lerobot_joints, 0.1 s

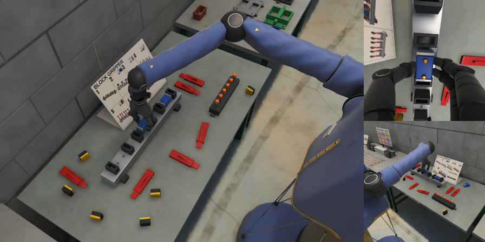R joints 100 2 -117 66 -70 19 -25, 911 89 135, 1 0 -100, -100 0 -1, 33, tips 0 -28 176, 15 28 178, -15 27 178. Torso joints 731. Base. Camera 320 739 1379, 29 -50 -82, -87 -50 0
{"j1.pos": 100.3, "j2.pos": 1.8, "j3.pos": -117.0, "j4.pos": 65.7, "j5.pos": -69.5, "j6.pos": 19.3, "j7.pos": -24.8, "grip.pos": 22, "thumb_x.pos": 0.0, "thumb_y.pos": -28.4, "thumb_z.pos": 176.2, "index_x.pos": 15.2, "index_y.pos": 27.6, "index_z.pos": 178.1, "middle_x.pos": -15.2, "middle_y.pos": 27.4, "middle_z.pos": 178.2, "t1.pos": 730.8, "forward.pos": 0.0, "left.pos": 0.0, "turn_left.pos": 0.0}

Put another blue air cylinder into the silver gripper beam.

{"j1.pos": 100.4, "j2.pos": 1.8, "j3.pos": -117.2, "j4.pos": 65.8, "j5.pos": -69.6, "j6.pos": 19.2, "j7.pos": -25.2, "grip.pos": 12, "thumb_x.pos": 0.0, "thumb_y.pos": -0.5, "thumb_z.pos": 164.3, "index_x.pos": 15.2, "index_y.pos": 4.4, "index_z.pos": 169.8, "middle_x.pos": -15.2, "middle_y.pos": 3.4, "middle_z.pos": 170.1, "t1.pos": 730.8, "forward.pos": 0.0, "left.pos": -0.1, "turn_left.pos": 0.0}
